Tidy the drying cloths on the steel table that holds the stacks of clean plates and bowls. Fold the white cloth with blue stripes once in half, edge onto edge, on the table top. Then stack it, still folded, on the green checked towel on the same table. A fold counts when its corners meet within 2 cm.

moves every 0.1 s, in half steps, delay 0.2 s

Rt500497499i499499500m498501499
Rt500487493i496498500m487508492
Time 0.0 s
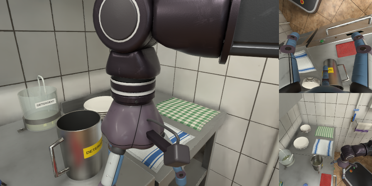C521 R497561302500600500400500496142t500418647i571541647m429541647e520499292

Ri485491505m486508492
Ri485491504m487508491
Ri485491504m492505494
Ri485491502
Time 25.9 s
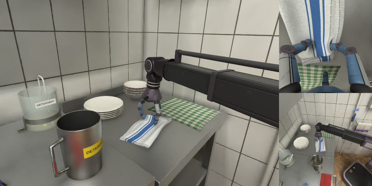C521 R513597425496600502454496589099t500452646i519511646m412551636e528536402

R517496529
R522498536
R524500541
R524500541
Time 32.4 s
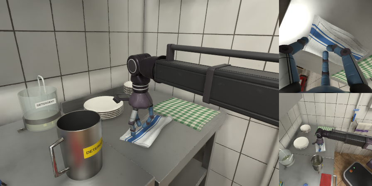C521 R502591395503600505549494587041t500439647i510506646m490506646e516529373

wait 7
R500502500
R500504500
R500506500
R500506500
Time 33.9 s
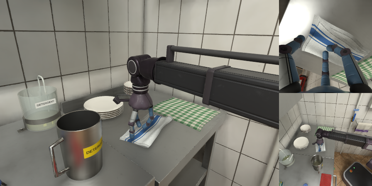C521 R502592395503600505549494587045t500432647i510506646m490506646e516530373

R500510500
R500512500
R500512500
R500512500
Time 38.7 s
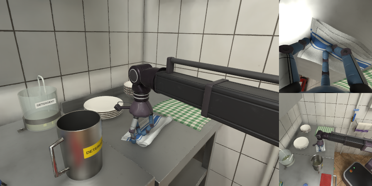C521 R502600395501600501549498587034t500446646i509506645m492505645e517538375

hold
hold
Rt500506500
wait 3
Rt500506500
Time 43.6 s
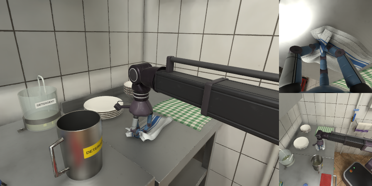C521 R502599395502600502549498587010t500475644i505496647m495494647e517538375

R500498500
R500488500e500488500
R500470500e500470500
R500452500e500454500
R501444498e500444500
R501448498e500448500
R500462500e500462500
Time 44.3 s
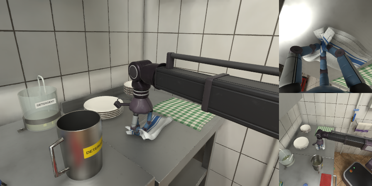C521 R502595396501600502549498587010t500476644i505496647m495494647e517534375

hold
hold
hold
hold
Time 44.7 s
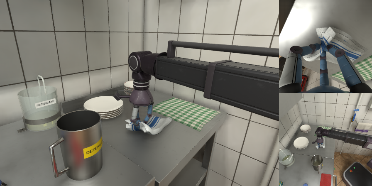C521 R502588395501600502549498587010t500476644i505496647m495494647e517527375

R502498501513500493500
R503496504523500487500
R503490504532500481500
R503486506535500480500
R503480506536500478500
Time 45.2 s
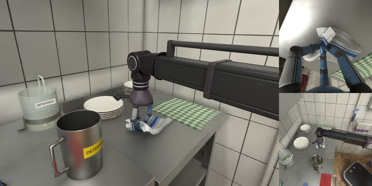C521 R503588396504600507549492587010t500476644i505496647m495494647e516527372

R503474506538500479500t500504499m522496487
R503470506538500479500
R505464507538500479500
R508460515536500478500
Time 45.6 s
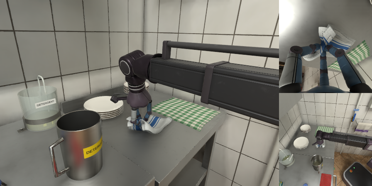C521 R503585397516595527547469583010t500476644i505496647m495494647e511527362

R514454525537500476500
R517450532539500477500
R523444534539500477500
R523440534539500477500i478494487
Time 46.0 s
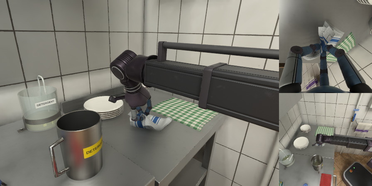C521 R505578401528583549541444572009t500476644i505496647m495494647e506527353

R522436536539498477500
R521436538536496478500
R523436539535492480500t500504499
R525436540534490482500
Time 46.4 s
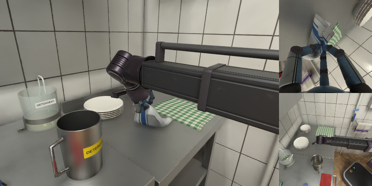C521 R509567408537566565533425558009t500477644i505496647m495494647e505527350

R526436541533488483500
R526436541533488483500
R526434541532486483500
R527438543530482486500
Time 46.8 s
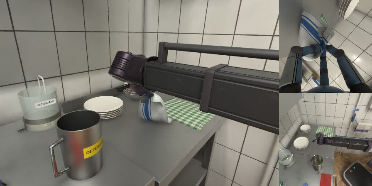C521 R513558414538551577523414545009t500477644i505496647m495495647e507527350

R531442545529478488500
R533446549525474490500
R534450551525472490500
R533464558517466493500
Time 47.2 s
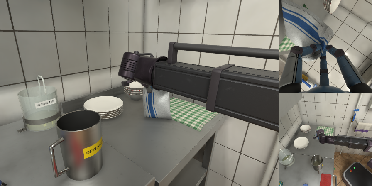C521 R517547421534534588512406531009t500477644i505496647m495495647e514527350

R532480564511460497500
R534492569504454500500
R533498571502452501500
R533498571500452500500
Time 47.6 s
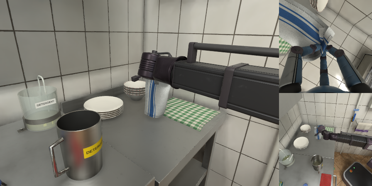C521 R522541431518523596504403523009t500477644i505496647m495495647e527527353

R531500570500454500500
R530498565500458500500
R526498558502462501500
R523498552502466501500
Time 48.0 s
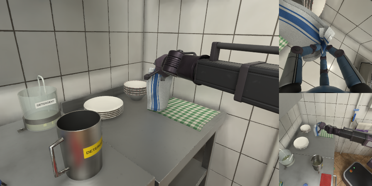C521 R526541445489523597497403523009t500477644i504496647m494495647e548527365

R520498544502472501500
R516498538500476500500
R515498532500478500500
R513498531500480500500
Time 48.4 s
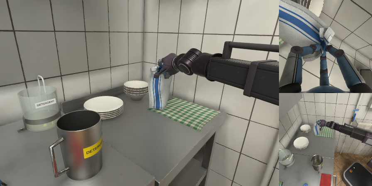C521 R529541453471523593493403522009t500477644i504496647m494495647e559527374

R515500532501480498500
R516498535501478498500
R515498537500476500500
R515498537502476501500
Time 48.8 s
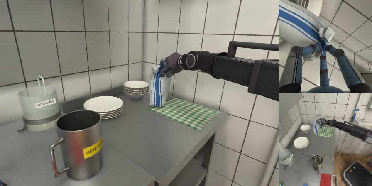C521 R531541458461523589491403521009t500477644i504496647m494495647e566527381

R516498542502472501500
R522498554500466500500
R527498566502458501500
R529496574502454501500
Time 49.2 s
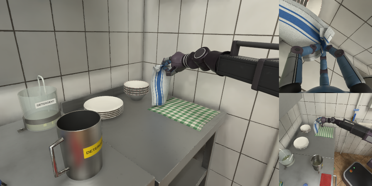C521 R533541464450523584488403520009t500477644i504496647m494494647e571527389

R526496563502460501500
R517496540502474501500
hold
hold
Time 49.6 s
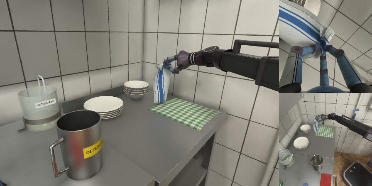C521 R537541475432523570484403516009t500477644i504496647m494494647e584527407

hold
hold
hold
hold
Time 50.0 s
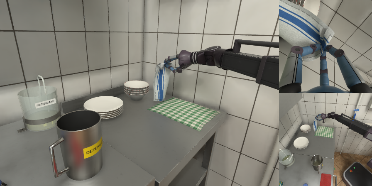C521 R538540477428522566484402515009t500477644i504496647m494494647e586527411

hold
hold
hold
hold
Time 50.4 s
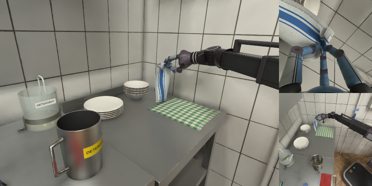C521 R538540477428522566484402515009t500477644i504496647m494494647e586527411

hold
hold
hold
hold
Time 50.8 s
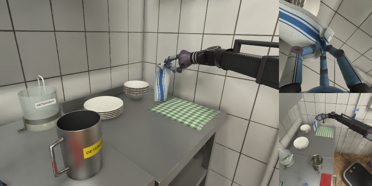C521 R538540477428522566484402515009t500477644i504496647m494494647e586527411

hold
hold
hold
hold
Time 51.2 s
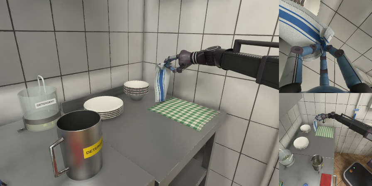C521 R538540477428522566484402515009t500477644i504496647m494494647e586527411

R500504500498500499500
R499524502491500491500
R502544501485500485500
R523550482482500482500
